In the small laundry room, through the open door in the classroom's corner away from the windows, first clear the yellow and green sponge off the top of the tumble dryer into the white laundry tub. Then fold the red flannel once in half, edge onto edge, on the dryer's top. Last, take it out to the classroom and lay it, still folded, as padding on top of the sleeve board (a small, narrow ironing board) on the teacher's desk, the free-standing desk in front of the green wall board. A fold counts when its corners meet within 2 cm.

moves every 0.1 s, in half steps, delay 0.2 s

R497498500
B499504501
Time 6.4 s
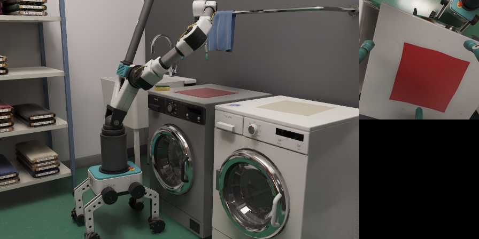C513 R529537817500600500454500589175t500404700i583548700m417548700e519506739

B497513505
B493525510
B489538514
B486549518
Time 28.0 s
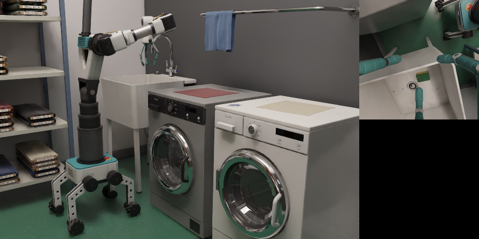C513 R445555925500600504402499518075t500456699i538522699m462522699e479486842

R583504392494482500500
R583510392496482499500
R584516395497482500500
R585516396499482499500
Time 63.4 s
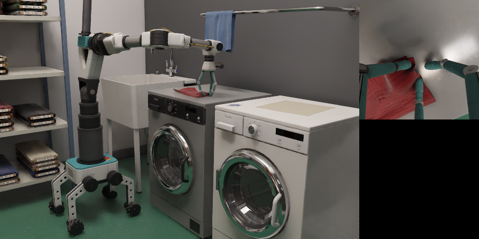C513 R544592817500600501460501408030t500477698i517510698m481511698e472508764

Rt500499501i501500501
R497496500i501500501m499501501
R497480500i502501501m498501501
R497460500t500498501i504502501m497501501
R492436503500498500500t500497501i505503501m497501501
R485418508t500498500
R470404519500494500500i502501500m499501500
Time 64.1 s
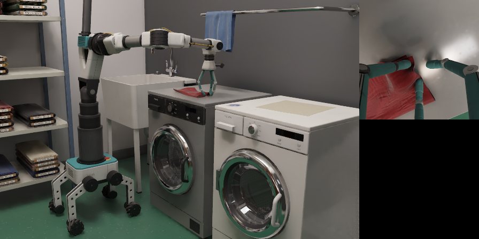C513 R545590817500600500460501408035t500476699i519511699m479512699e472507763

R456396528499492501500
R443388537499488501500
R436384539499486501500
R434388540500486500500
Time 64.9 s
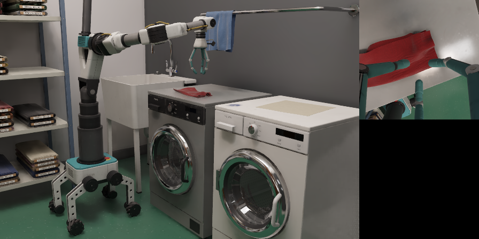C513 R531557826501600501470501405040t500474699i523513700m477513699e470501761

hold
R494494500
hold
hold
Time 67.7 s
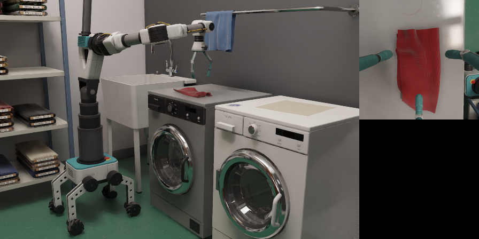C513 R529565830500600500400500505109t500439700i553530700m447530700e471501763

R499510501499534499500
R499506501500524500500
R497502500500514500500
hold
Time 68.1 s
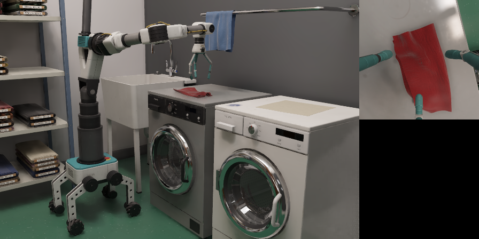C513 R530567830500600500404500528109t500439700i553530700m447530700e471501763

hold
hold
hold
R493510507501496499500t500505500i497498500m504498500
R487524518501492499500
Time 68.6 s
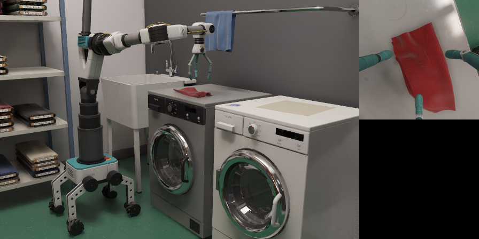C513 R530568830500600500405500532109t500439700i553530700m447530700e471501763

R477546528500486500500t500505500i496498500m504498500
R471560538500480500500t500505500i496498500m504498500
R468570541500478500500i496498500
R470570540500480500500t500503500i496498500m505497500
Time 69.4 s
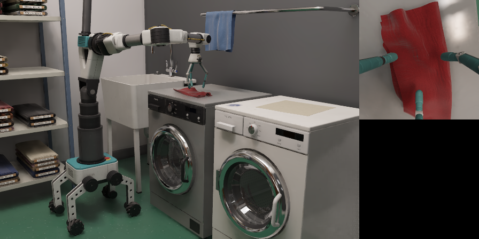C513 R524584839500600500401500516083t500451699i542524700m459524699e473504766

R495530503e501504501
R496526502
R496518502
hold
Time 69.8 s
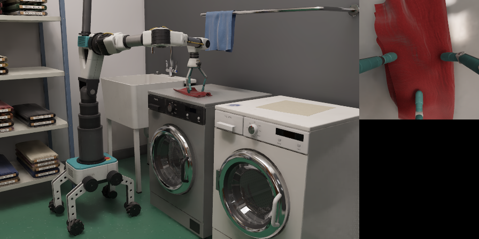C513 R523590840501600500401501513091t500447699i545526700m455526699e474506766

hold
Ri500501500
hold
Ri500501500
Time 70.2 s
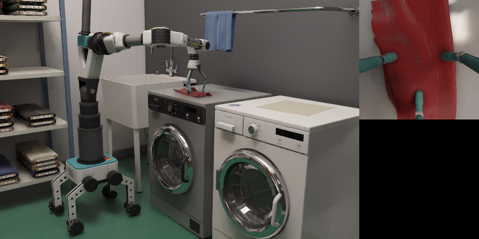C513 R523592841501600500401501513091t500447699i545526699m455526699e474505767

R492502506
R481502518500498500500t500501501
R469502534500496500500m498501501
R461504546500496500500
R455504553500494500500t500501500
R454504558m497502501
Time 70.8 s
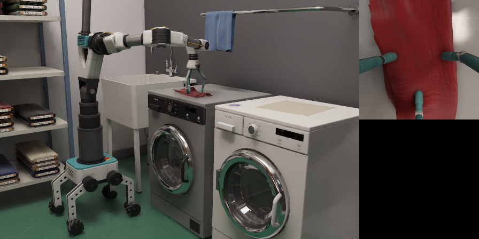C513 R521592843501600500401501512092t500447700i546526699m456525699e475505768

R455504553500494500500
R460504547i498502500
R469504534t500501499
R481504521500498503500m496503500
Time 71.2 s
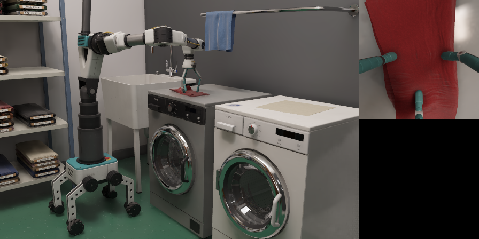C513 R515592852501600500400501510092t500447700i546526699m456525700e477504772

hold
Rt500501500
hold
Rm497503501
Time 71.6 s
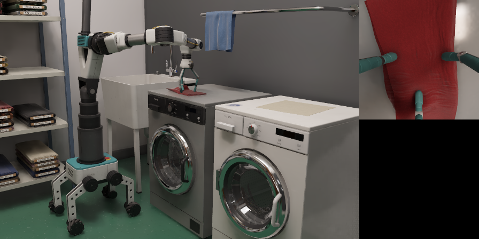C513 R511592856500600500400500508092t500448699i546527699m455526699e478504775

R495502503t500501501i498500501
R485502514
R476502527499498499500
R465504542m499502500
R459504549500496500500
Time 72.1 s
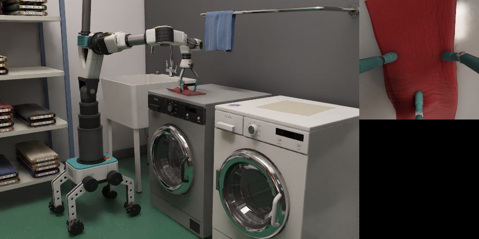C513 R510592857500600500400500508093t500448700i545526700m453527700e478504775

R455504553m499501500
R453504555500496500500
R455504556
R454504558500496500500
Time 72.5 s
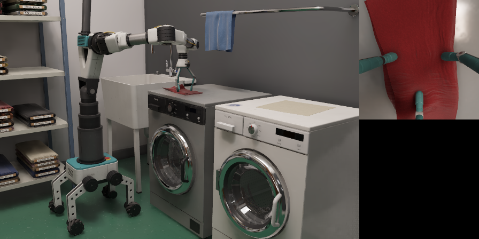C513 R505592865500600500400500506092t500448700i546526700m455527700e480503780

R453504555
R453504555500496500500
R453504555t500500499i498501500
R455504556500496500500
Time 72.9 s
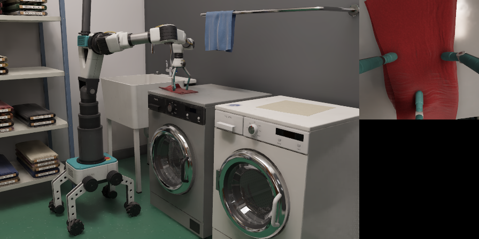C513 R498592875500600500400500504092t500448700i546526700m455527700e483502788

R454504558
R455504556500496500500m497501500
R459504549t500500501e504470552
R465504542
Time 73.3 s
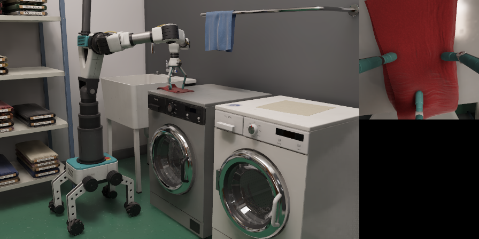C513 R491592884500600500400500503092t500447699i545526700m455526699e485501796

R476502527t500501501
hold
hold
hold
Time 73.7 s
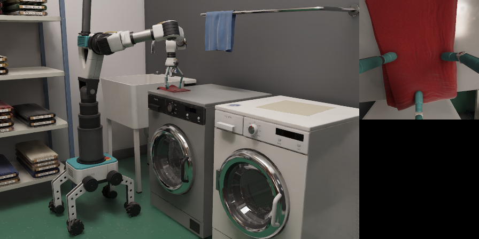C513 R486592890501600500400501501092t500447700i545526699m454526699e485496805

Rm498502501
hold
Rt500502500
hold
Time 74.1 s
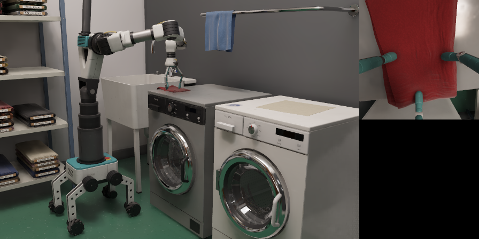C513 R486592891500600500400500501093t500447700i545526699m454526699e485496805

Rm499501500
Rt500501499
R490504508
R482504517
R475504528
R471502536m499502501
R469502537t500501501
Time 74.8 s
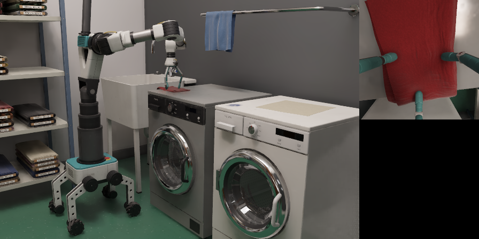C513 R485592891500600500400500501092t500448699i545526699m454526699e486496806

R473502533
R480502522t500500501m501499500
hold
hold
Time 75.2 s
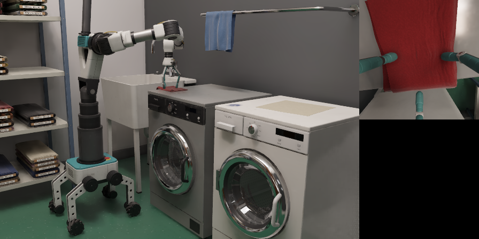C513 R481592897500600500400500501093t500448700i545526699m453528700e486496812

Rt500501500
hold
hold
hold
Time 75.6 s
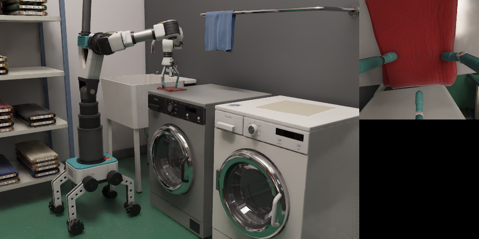C513 R480592898501600500400501502093t500447700i545526699m454527700e486496814

R505502488
R516502474
R529502459i499500500
R535502449
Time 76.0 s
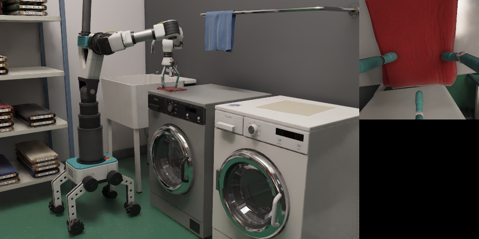C513 R480592898501600500400501501092t500448700i545527699m454527700e486496813

R539502444i502498500e498506439
R542504441i503498501e495506439
R542504441t500498500m503498500
R542504441i504498500
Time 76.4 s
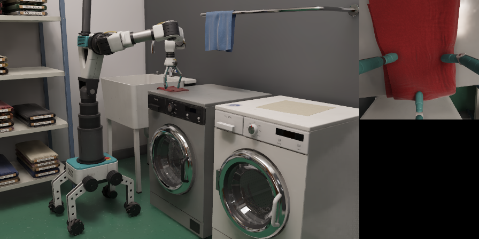C513 R485592891500600500400500501091t500449700i542527699m453528700e486497805

R542504441i504498500m503497499
R542504441
R541504443t500498500m502498500
R541502443i503499500
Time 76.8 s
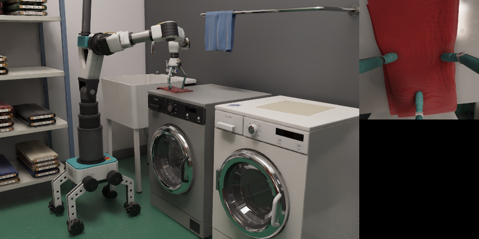C513 R492592882500600501400500501092t500448700i545526699m454527699e484498795

R541502443
R542504441
R542504441i502499501e485510454
R541502443
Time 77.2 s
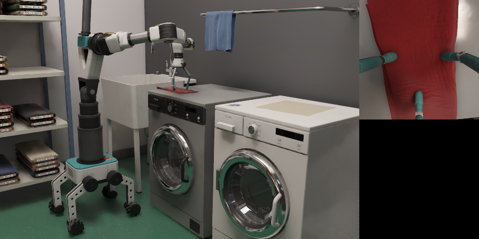C513 R499592873500600500400500501092t500447699i546526699m455526699e482500787

R535502449
R529504456
R518504471
Ri501499500m501500501
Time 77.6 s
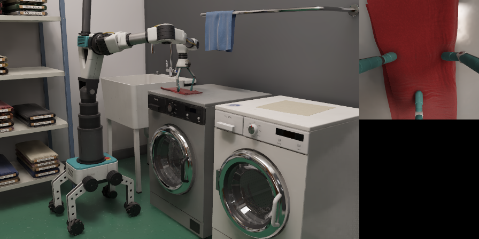C513 R506592863500600500400500501092t500447699i546526700m455526699e480501780

hold
hold
R500488497
R501470496
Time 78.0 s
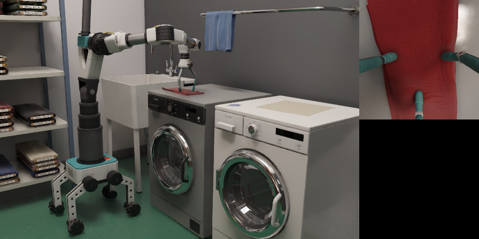C513 R508592860500600500400500501093t500447699i546526700m454526700e479502777

R502450491m502499500
R505432486t500501500m501500500
R513418471i499501500m499500500
R520410459
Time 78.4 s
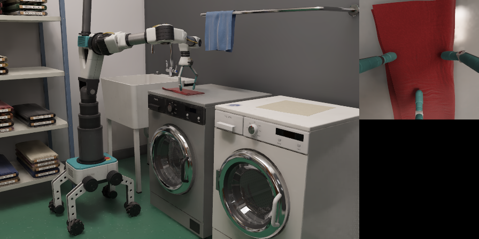C513 R509587859500600500400500502092t500447700i547525700m456526700e479501776

R526412450e480486466
R526418450e480484469
R522434461
R515452471
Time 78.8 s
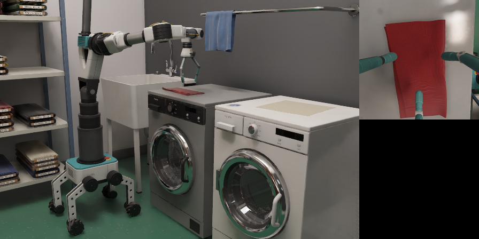C513 R513573852500600500400500502092t500448700i546526700m455526700e476499771

R508472483
hold
hold
hold
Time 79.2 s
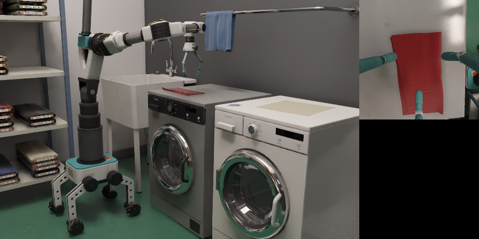C513 R516565847500600500400500502092t500448700i546526700m455526700e474497769

R482500508500504500500
R465506515500508500500
R440512524500514500500
R421516531500520500500
R404520538500526500500
